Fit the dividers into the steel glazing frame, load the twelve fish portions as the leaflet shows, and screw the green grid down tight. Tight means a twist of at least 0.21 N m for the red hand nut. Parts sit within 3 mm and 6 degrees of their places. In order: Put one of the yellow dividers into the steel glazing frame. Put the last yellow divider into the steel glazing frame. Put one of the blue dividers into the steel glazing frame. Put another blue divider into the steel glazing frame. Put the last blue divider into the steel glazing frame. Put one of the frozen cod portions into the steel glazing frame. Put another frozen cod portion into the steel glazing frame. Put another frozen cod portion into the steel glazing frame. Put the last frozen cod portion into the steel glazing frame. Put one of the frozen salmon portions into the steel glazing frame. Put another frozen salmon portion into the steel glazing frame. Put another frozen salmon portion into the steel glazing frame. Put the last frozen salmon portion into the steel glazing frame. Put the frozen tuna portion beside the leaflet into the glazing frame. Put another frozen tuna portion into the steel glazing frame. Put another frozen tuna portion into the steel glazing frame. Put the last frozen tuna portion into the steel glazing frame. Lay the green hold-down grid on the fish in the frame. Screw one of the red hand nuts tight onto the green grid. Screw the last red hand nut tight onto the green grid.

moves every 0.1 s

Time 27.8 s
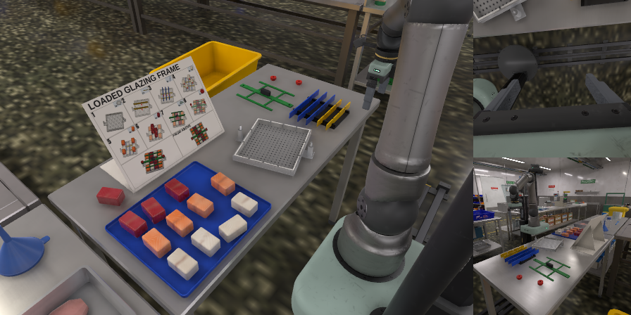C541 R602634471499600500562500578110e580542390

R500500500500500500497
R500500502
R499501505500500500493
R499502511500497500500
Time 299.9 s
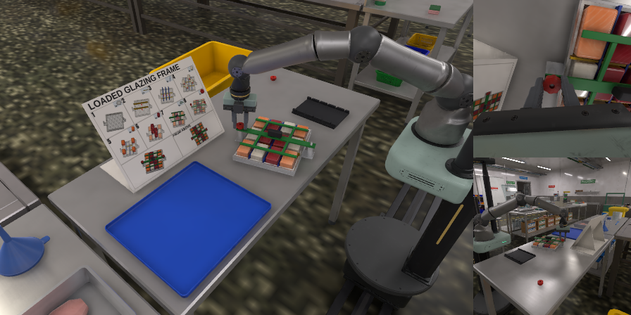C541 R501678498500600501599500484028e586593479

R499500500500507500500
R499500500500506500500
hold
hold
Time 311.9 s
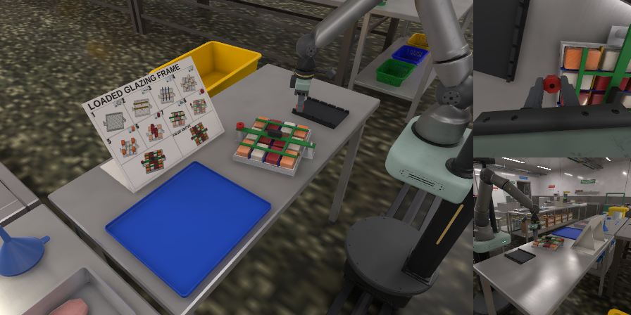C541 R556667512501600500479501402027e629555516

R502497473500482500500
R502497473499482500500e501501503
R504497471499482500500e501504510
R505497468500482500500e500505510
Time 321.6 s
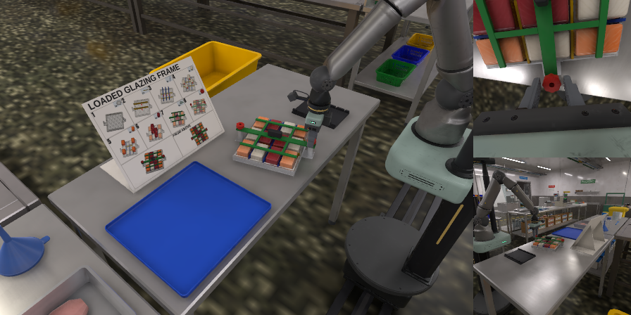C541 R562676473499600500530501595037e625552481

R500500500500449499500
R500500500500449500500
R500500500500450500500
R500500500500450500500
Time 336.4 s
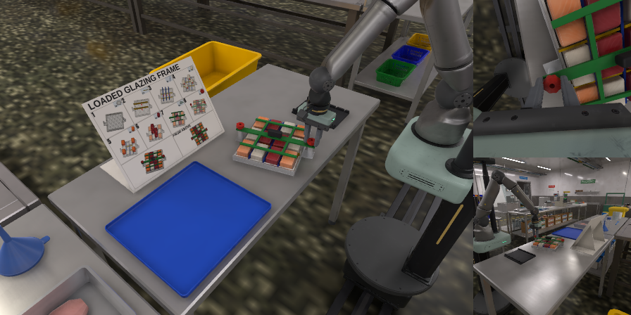C541 R562677473500600499427500568027e623553488

R501501500500552500500
R501501500500552500500
R501501500500552500500
R501501500500552500500
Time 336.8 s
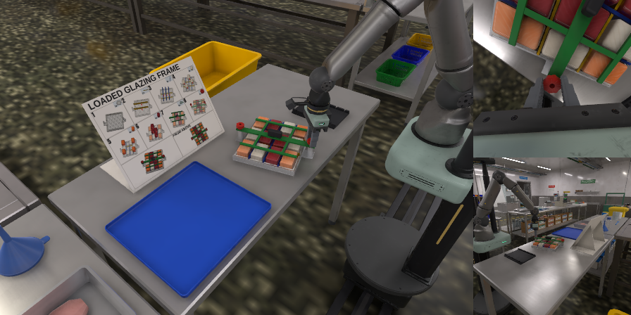C541 R562677473499600500497500600027e624552482

R502501499500552500500
R502501500500551500500
R502501500500551500500
R502501500500552500500e501501483
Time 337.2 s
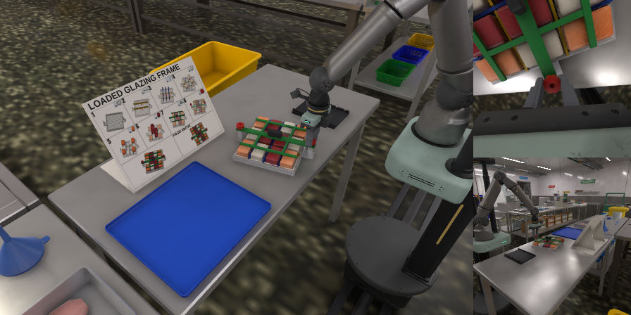C541 R561677473499600501569500572027e625552477

R502502500499552500500
R501502500499551500500
R501502500500551500500
R501502499500552500500
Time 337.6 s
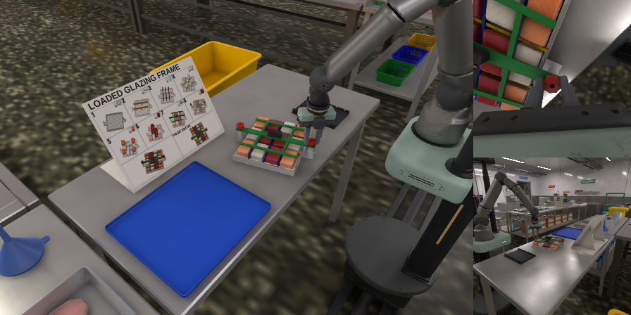C541 R561677473499600501600501502027e625553470

R500502499500552500500
R500501499500552500500
R500501500499551500500
R500501500499551500500
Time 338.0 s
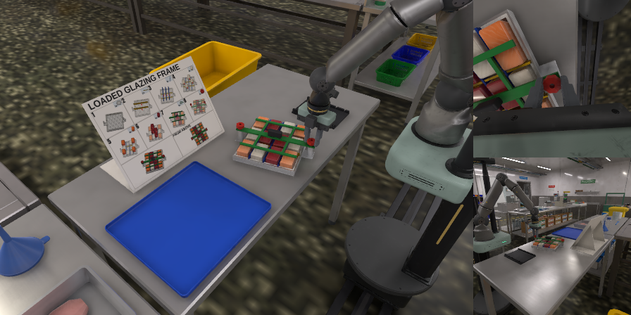C541 R561677474500600501571501430027e626554464

R500501500500549500500
R500501500500543500500
R500501500500535500500
R500501500500527500500
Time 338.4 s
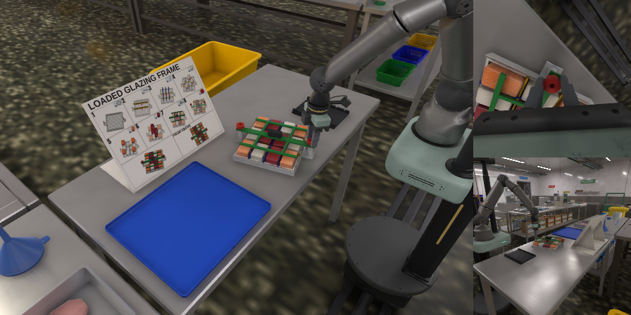C541 R561677474500600500514500401027e626556458

R500501500500519500500
R500501500500510500500
hold
hold
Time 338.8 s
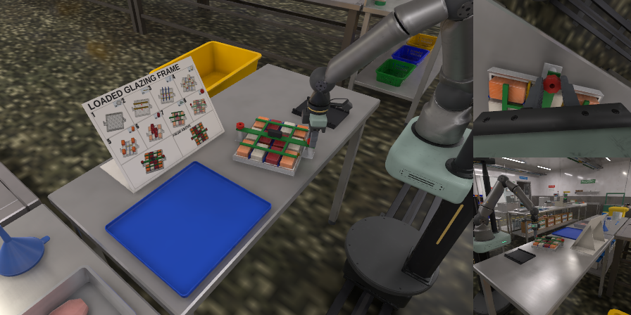C541 R561677474500600500495500400027e626556456

R500501500500499500510
hold
hold
hold
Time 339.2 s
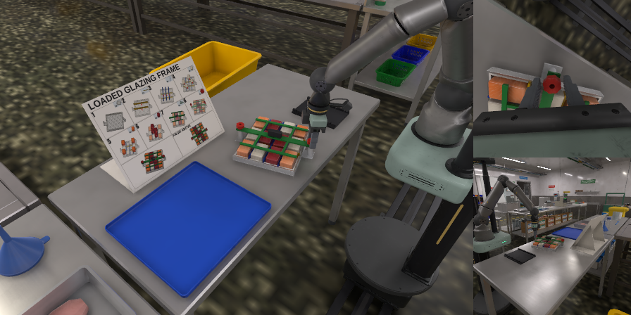C541 R561677474500600500496500400037e626556456

hold
hold
R500500500500493500500
R500500500500484500500
R500499500500475500500
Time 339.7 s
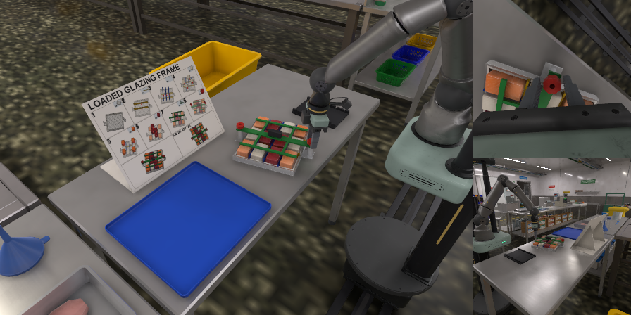C541 R561677474500600500513500401037e626556457

R500499500500467500500
R500500500500459500500
R500500500500453500500
R500500500500450500500
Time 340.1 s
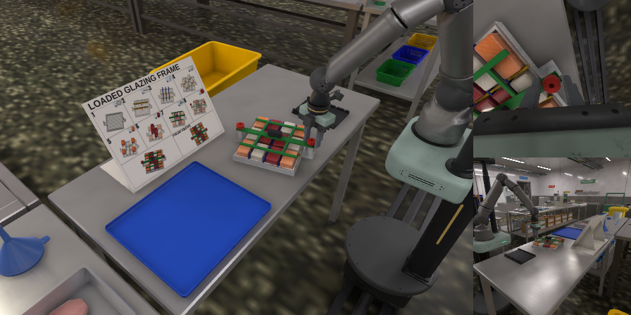C541 R561677474500600501563501423037e626554463

R500500500500449500500
R500500500500449500500
R500500500500449500500
R501500500500450500500
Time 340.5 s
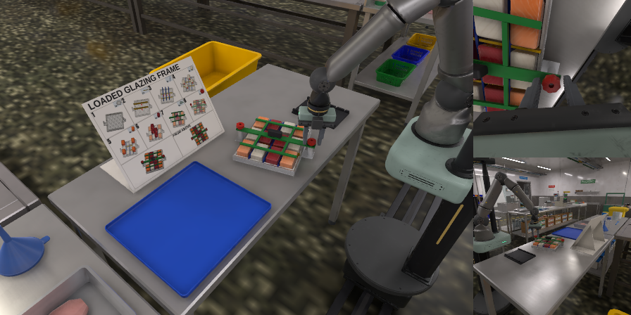C541 R561677473499600501600501500037e625553470

R500500500500450500500
R500499500500449500500e499499509
R500499500500449500500
R500500500500449500500
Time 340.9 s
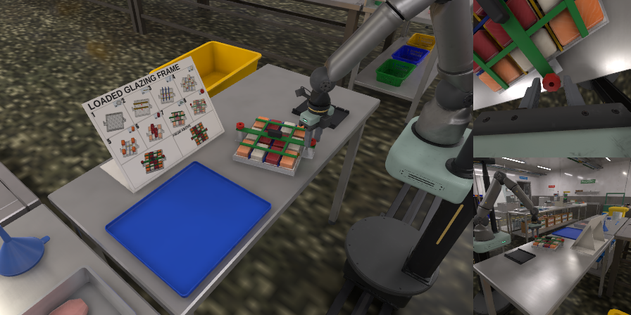C541 R562677473499600500571501571037e625552475

R500500501500450500500
R500500500500450500500
R500500500501449500500
R500501500501449500500
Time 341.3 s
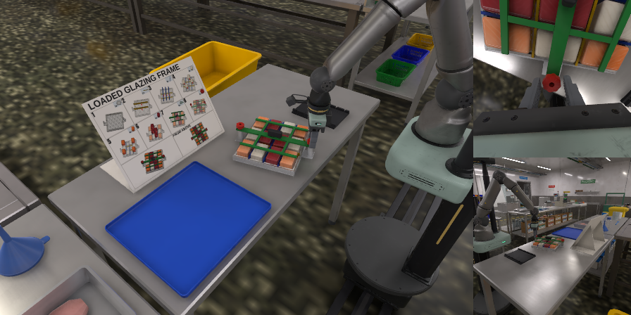C541 R562677473499600500501500600037e624552481

R500501500500449499500
R500500500500449499500
R499499500500450500500
R500499499500449500500
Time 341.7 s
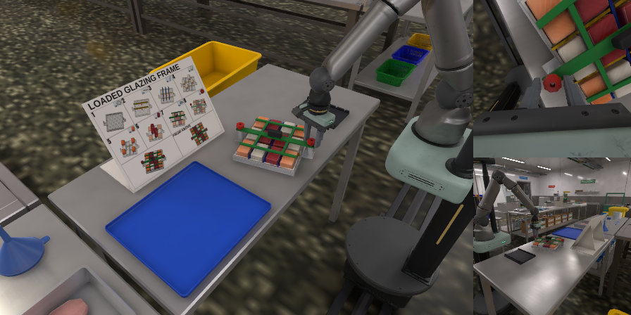C541 R562677473500600500430500571037e623552487

R500500500500449500500
R500501500500450500500
R500501500500450500500
R500500500500449500500
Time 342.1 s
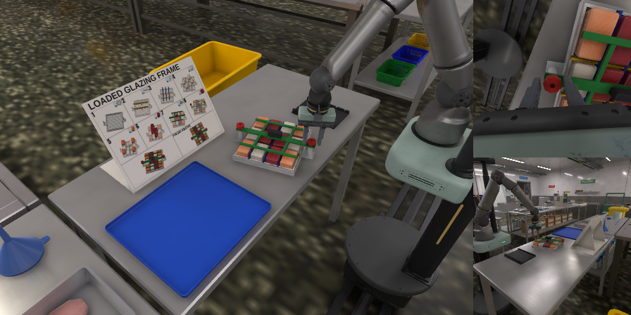C541 R562677474500600500400500501037e622553493

R500500500500449500500
R500501500500450500500
R500501500500450500500
R500501500500449500500
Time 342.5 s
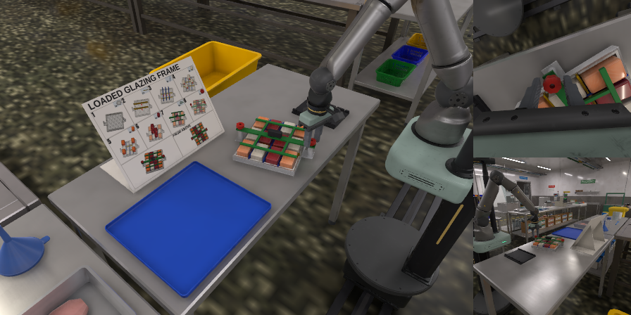C541 R562677474500600500428500430037e621555500

R500500500500450500500e498505514
R500500501500456500500
R500500500500464500500
R500500500500473500500
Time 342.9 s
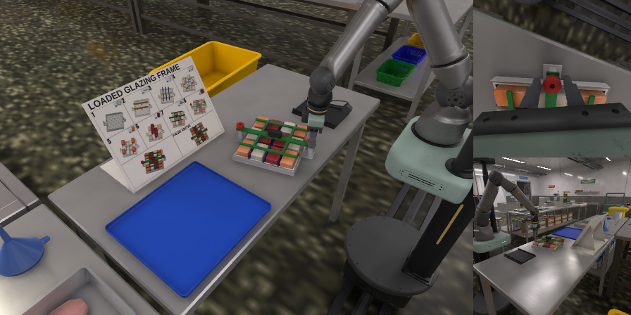C541 R561677474500600501483501402037e621557506

R500500500500481500500
R500500500500490500500
hold
R500500500
hold
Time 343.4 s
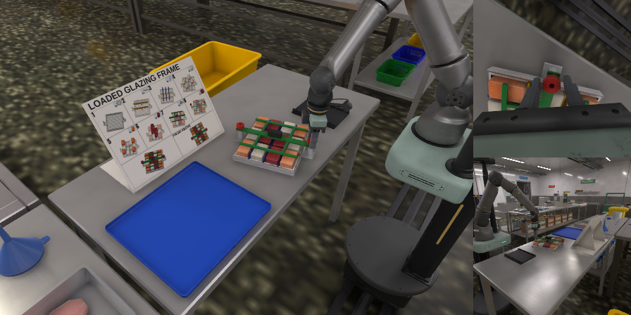C541 R561677474500600501496501400037e620558508

hold
hold
R500500500500500500495
hold
R500500500500500500495
